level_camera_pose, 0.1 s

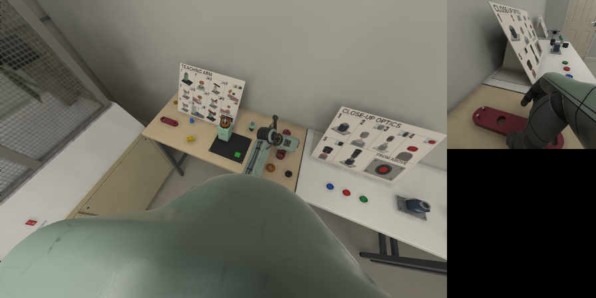R 363 729 468, 22 84 50, 92 0 -40, 40, tips 20 15 149, 20 97 150, 8 53 90, -13 48 80. Base. Head 16 60. Camera 785, 0 87 50, 100 0 0
R591682367522584550592500460040t500500500i500500500m500500500r500500500 B500500500 E500500

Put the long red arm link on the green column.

R592687369522584550592500460040m500499499r500499499
